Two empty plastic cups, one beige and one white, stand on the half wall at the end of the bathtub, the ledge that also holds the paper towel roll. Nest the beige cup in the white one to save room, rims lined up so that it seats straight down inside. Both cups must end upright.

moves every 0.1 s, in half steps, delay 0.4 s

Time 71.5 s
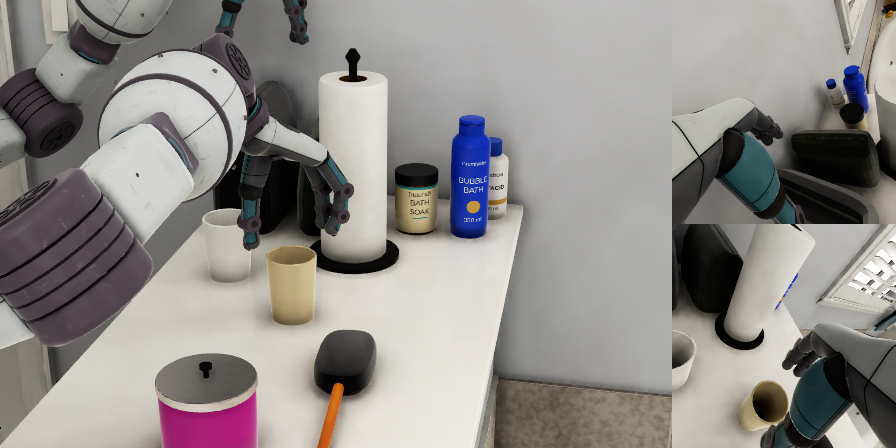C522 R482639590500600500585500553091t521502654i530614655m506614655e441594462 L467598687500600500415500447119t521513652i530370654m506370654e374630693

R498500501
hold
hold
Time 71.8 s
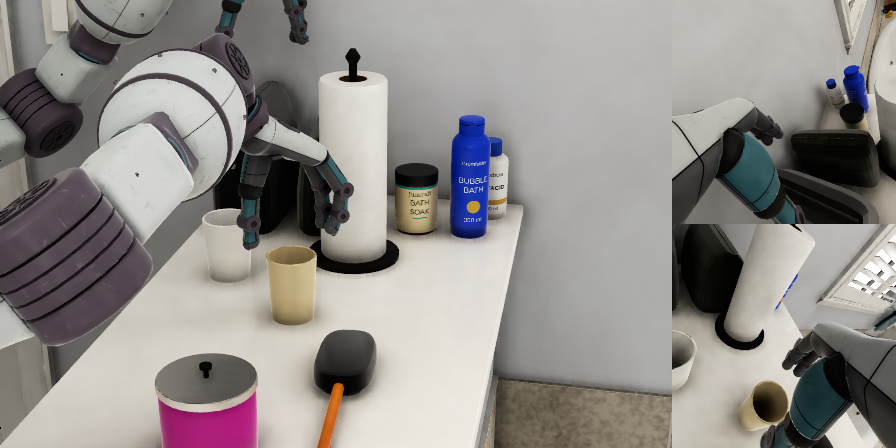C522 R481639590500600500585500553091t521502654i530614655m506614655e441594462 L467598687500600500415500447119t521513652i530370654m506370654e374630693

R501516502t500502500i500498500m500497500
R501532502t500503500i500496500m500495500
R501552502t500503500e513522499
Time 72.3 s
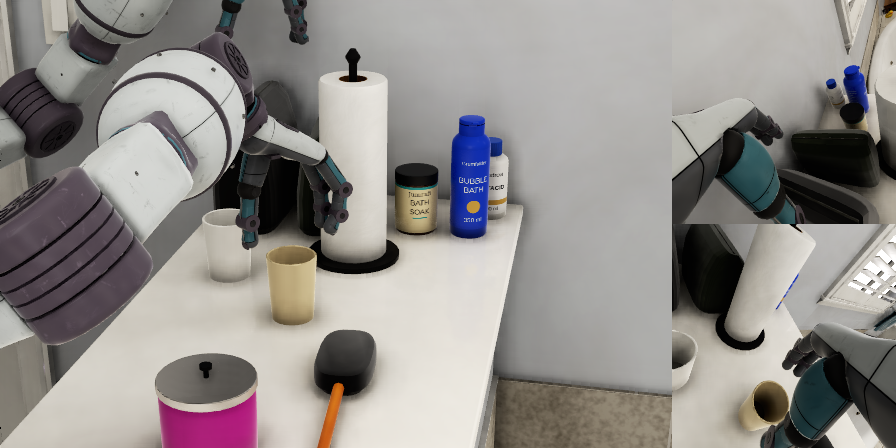C522 R481640591500600500585500553091t521502654i530613655m506613655e441594462 L467598687500600500415500447119t521513652i530370654m506370654e374630693

R501538502t500505500i500496500m500497500
R500522500t500507500i500494500m500494500
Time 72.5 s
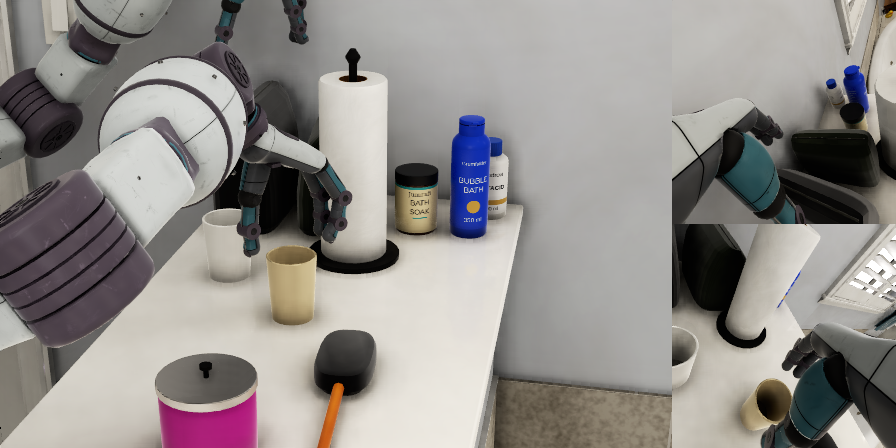C522 R481644591500600500585500553085t521504654i530610655m506609655e442595462 L467598687500600500415500447119t521513652i530370654m506370654e374630693

Rt500509500i500491500m500492500
R500502500t500510500i500490500m500490500
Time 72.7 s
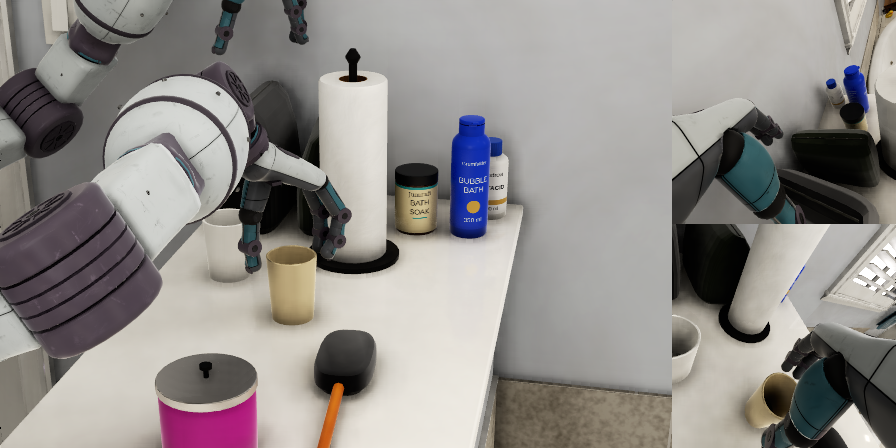C522 R481651591500600500585500553082t522506654i530608655m506608655e443597462 L467598687500600500415500447119t521513652i530370654m506370654e374630693

R501502502t500510500i500489500m500489500
Rt500509500i500489500m500493500
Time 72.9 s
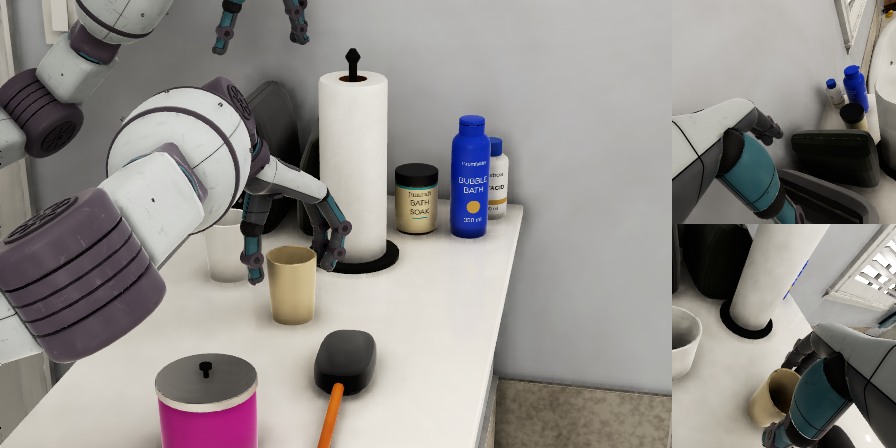C522 R481653591500600500585500553075t522509654i530605655m506605655e443598462 L467598687500600500415500447119t521513652i530370654m506370654e374630693

Rt500498500i500499500m500499500
Rt500503499i500498499m500499499
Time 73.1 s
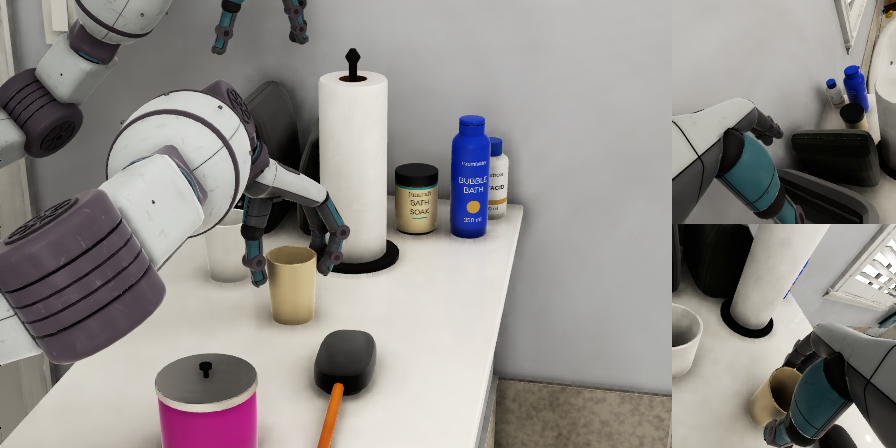C522 R481653591500600500585500553063t522515654i530599655m506599655e443598462 L467598687500600500415500447119t521513652i530370654m506370654e374630693

Rt501509499i500495499m500498499
Rt501513499i500493499m500497499
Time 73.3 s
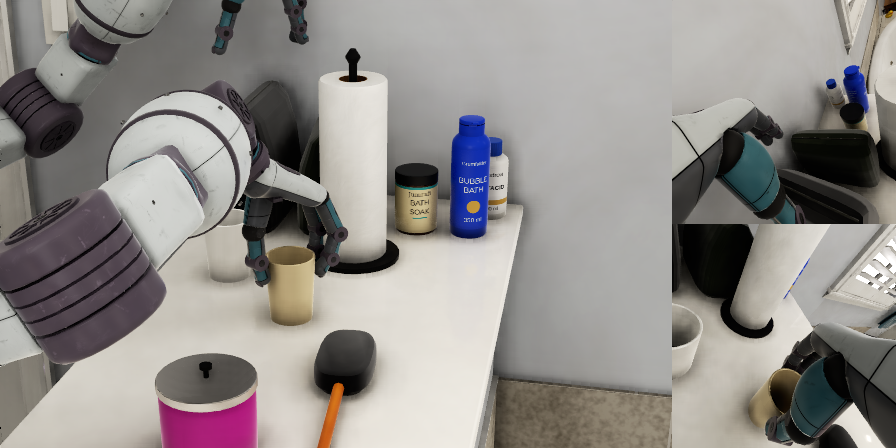C522 R481653591500600500585500553057t521517654i530595655m506594655e443598462 L467598687500600500415500447119t521513652i530370654m506370654e374630693

Ri500493499
R500498500t501513499i500491499m500495499
R500484500i500490499
R499466503
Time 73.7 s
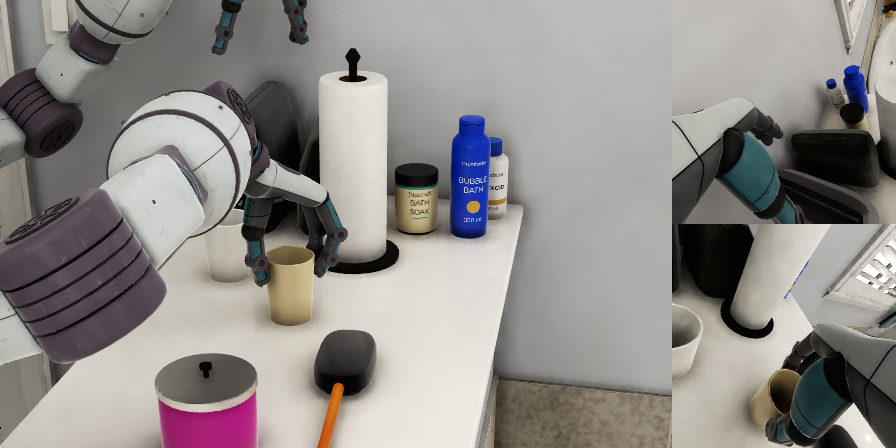C522 R481654591500600500585500553056t522518653i530595655m506594655e443598462 L467598687500600500415500447119t521513652i530370654m506370654e374630693

R494442511
R484424524e491464526
R471414543e492452543
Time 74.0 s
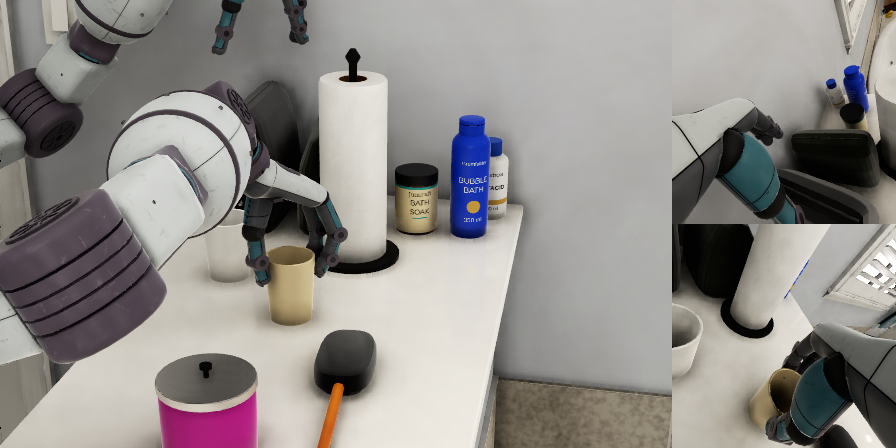C522 R481653591500600500585500553056t522518653i530595655m506594655e443598462 L467598687500600500415500447119t521513652i530370654m506370654e374630693

R462416558e492444556
R455426567e491440565
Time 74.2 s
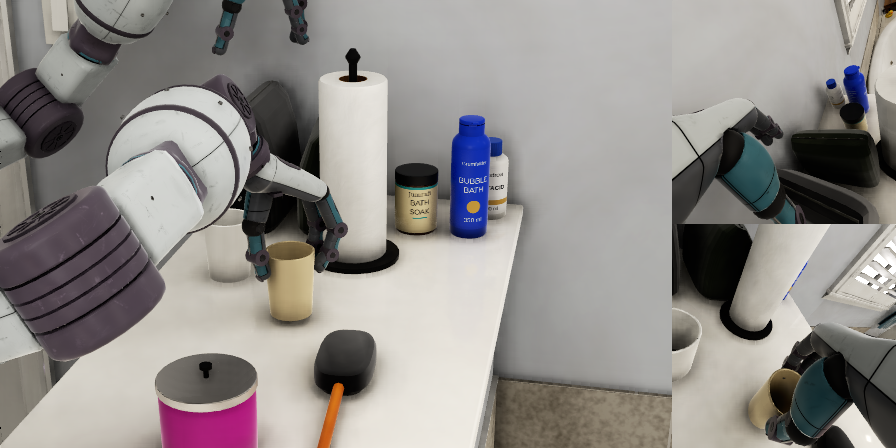C522 R481649592500600500585500553056t522517653i530594655m506593655e442595463 L467598687500600500415500447119t521513652i530370654m506370654e374630693

R451436574e488442568
R447456580e491446574
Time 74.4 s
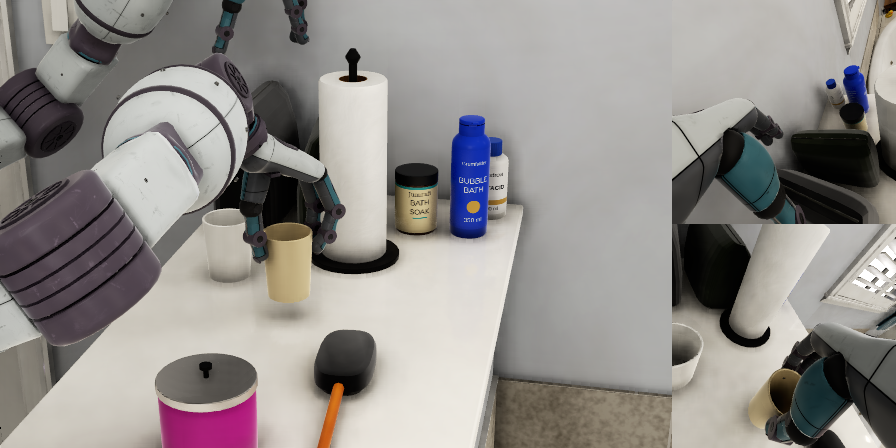C522 R479641594500600500585500553056t522517653i530594655m506593655e441591466 L467598686500600500415500447119t521513652i530370654m506370654e374630693

R444478583e493454579
R447500580e495462574
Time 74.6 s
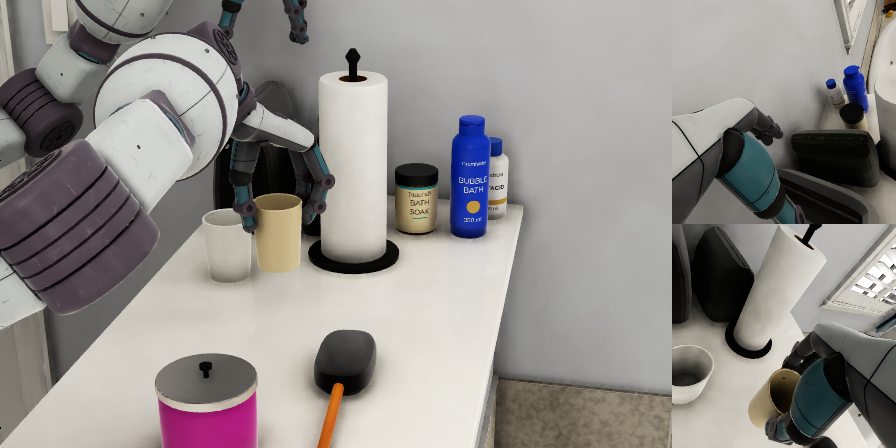C522 R474631602500600500585500553056t522517653i530594655m506593655e440585473 L467598687500600500415500447119t521513652i530370654m506370654e374630693

R452512569e496472565
R463512551e497482549
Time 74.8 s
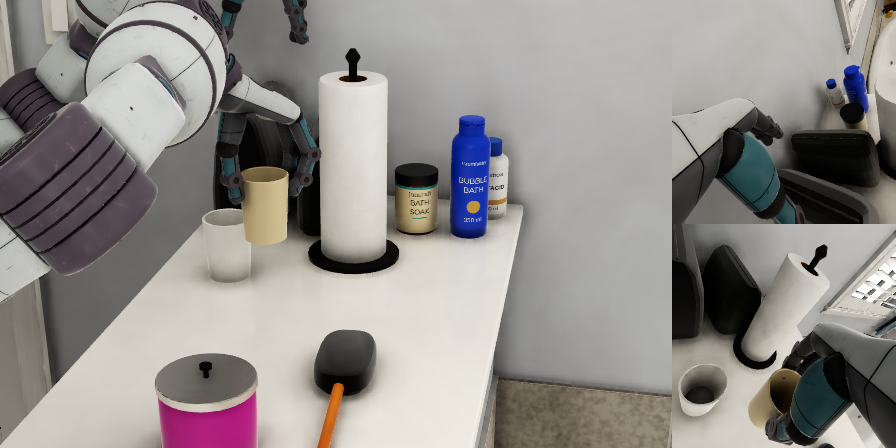C522 R470627608500600500585500553056t522517653i530594655m506593655e439579480 L467598687500600500415500447119t521513652i530370654m506370654e374630693

R476510535
R487504516
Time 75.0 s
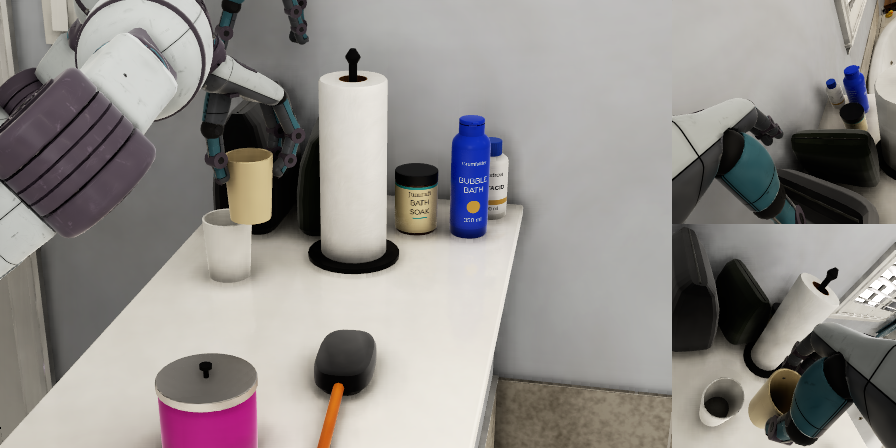C522 R464625617500600499585500553056t522517653i530594655m506593655e439575488 L467598687500600500415500447119t521513652i530370654m506370654e374630693

R495502504
hold
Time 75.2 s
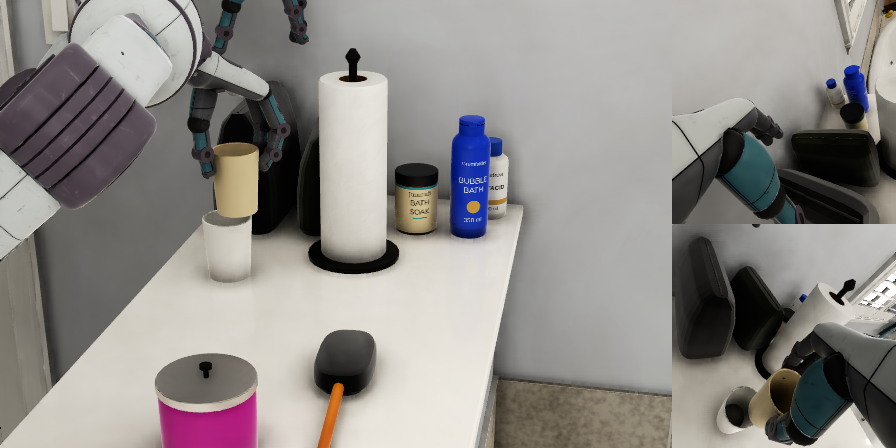C522 R459627624500600499585500553056t522517653i530594655m506593655e438573494 L467598687500600500415500447119t521513652i530370654m506370654e374630693

hold
hold
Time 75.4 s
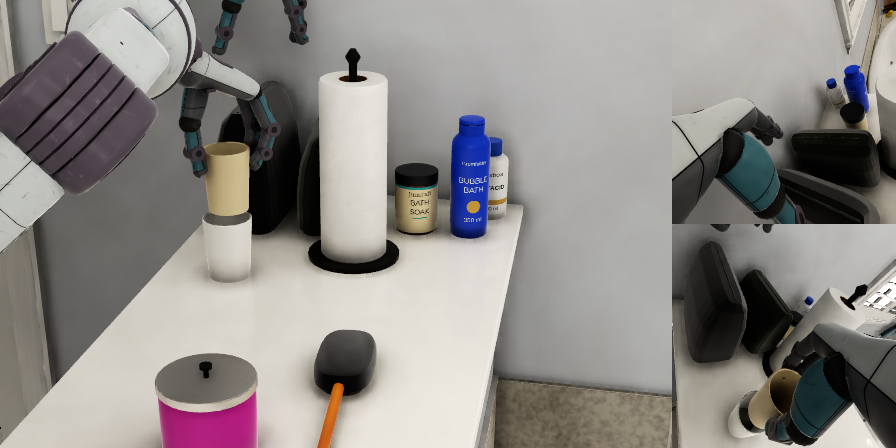C522 R457627627500600500585500553056t522517654i530594655m506593655e438572496 L467598687500600500415500447119t521513652i530370654m506370654e374630693

hold
R500500500
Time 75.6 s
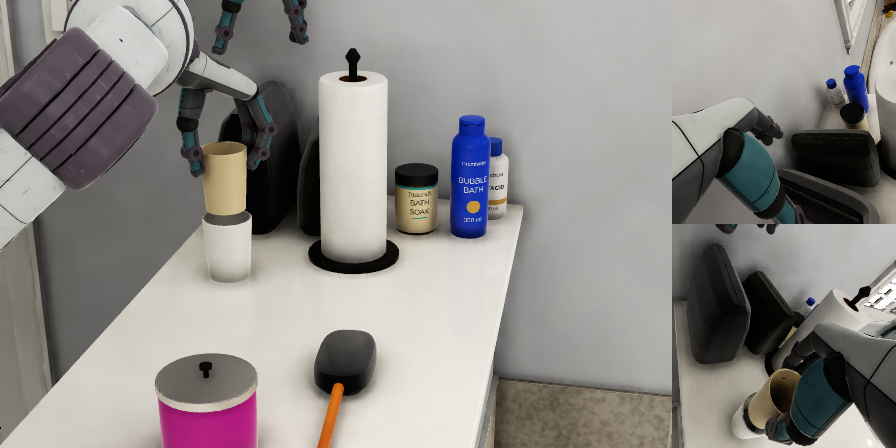C522 R457628627500600500585500553056t522517653i530594655m506593655e438572496 L467598687500600500415500447119t521513652i530370654m506370654e374630693

hold
hold
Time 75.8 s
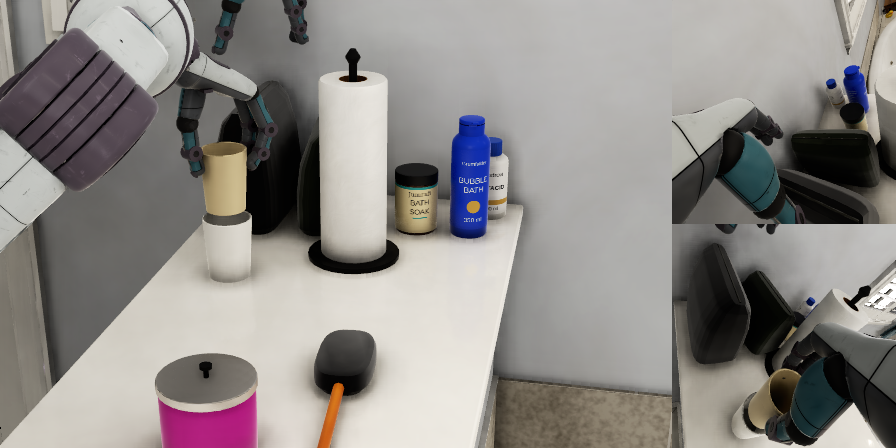C522 R457628627500600500585500553056t522517653i530594655m506593655e438572496 L467598687500600500415500447119t521513652i530370654m506370654e374630693

R499504498
R499510498
R499520498
R499530498
R500538500
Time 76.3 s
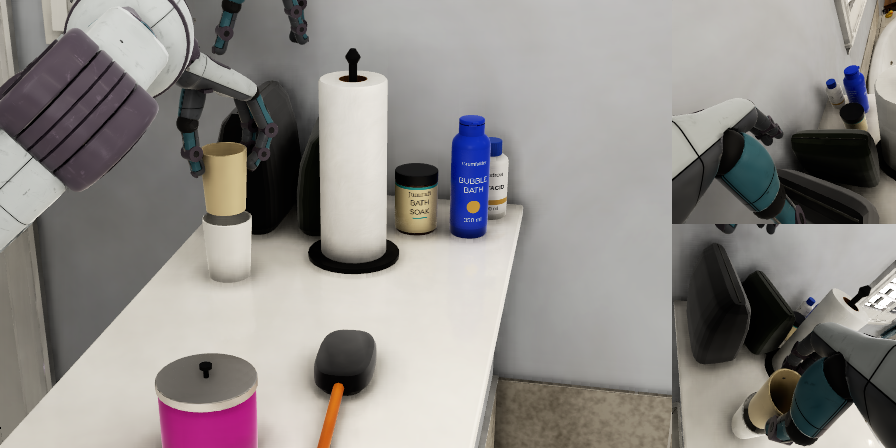C522 R457628627500600500585500553056t522517653i530594655m506593655e438572496 L467598687500600500415500447119t521513652i530370654m506370654e374630693

R501544502
R499544503e516516506
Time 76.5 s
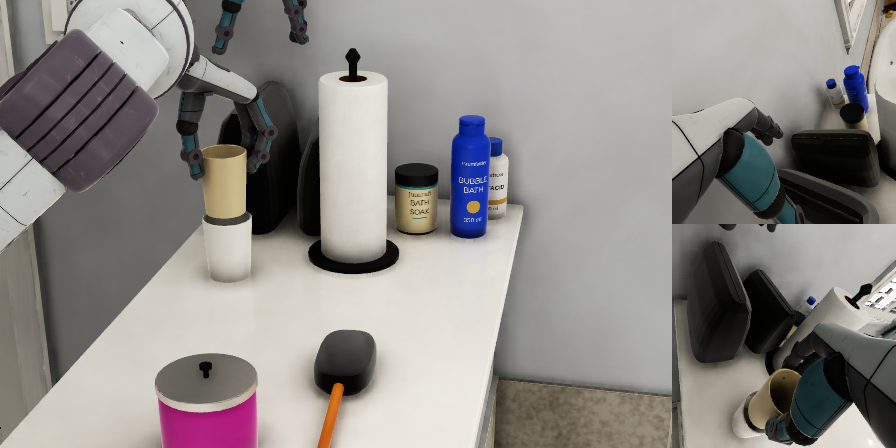C522 R457630626500600500585500553056t522517653i530594655m506593655e438572496 L467598687500600500415500447119t521513652i530370654m506370654e374630693

R499538503e524526505
R500530500e527532501
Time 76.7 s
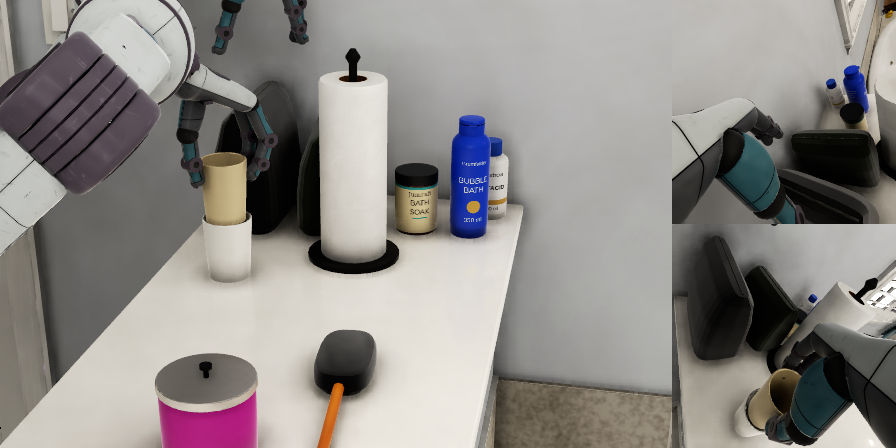C522 R457635626500600500585500553056t522517653i530594655m506593655e439573496 L467598687500600500415500447119t521513652i530370654m506370654e374630693

R499524498e522528499
R499516498e513518501
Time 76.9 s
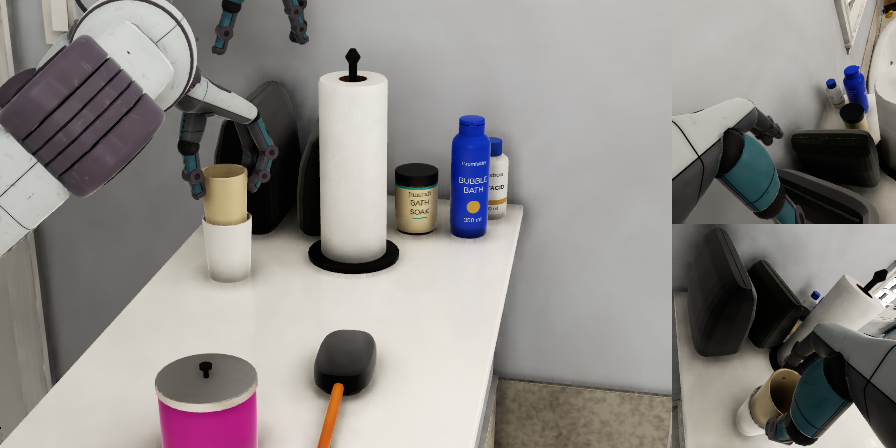C522 R457638627500600500585500553056t522517654i530594655m506593655e440575496 L467598687500600500415500447119t521513652i530370654m506370654e374630693

R497510499
hold
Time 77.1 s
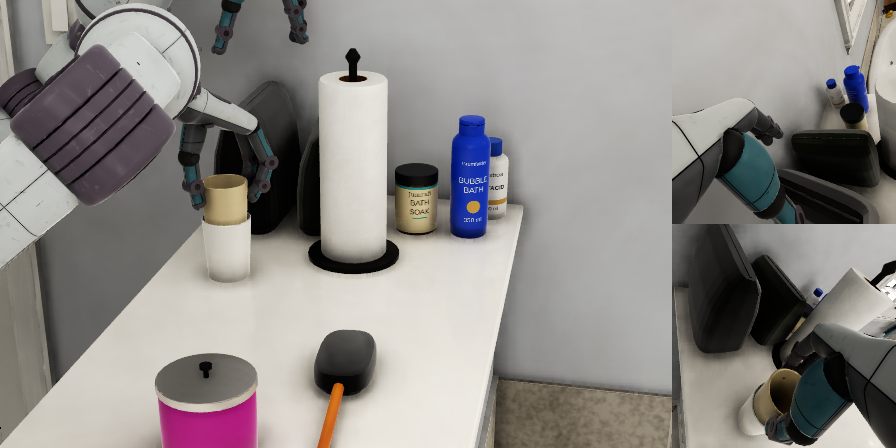C522 R457641627500600500585500553056t522517653i530594655m506593655e443578496 L467598687500600500415500447119t521513652i530370654m506370654e374630693

hold
hold
